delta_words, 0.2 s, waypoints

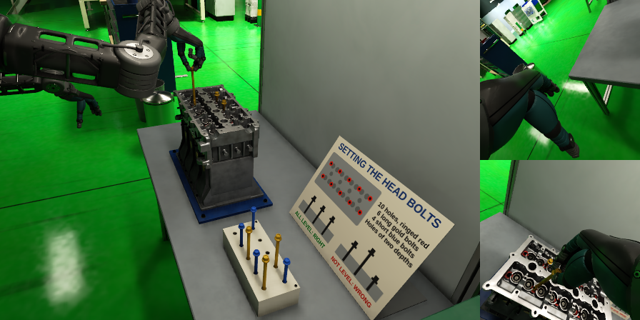R -161 376 1170, 1 100 2, 93 -1 37, 4, tips 15 38 124, 24 57 125, 7 57 125, -10 43 56. L -594 619 1272, 0 100 0, -31 0 -95, 96, tips 15 12 123, 21 -106 124, 4 -106 125, -13 -107 122. Camera 782, 0 54 84, 100 0 0

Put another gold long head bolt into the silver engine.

R down 25 tipnear 1 close 4t500512496i498495498m499491496r500500500 L down 1 tipaway 0
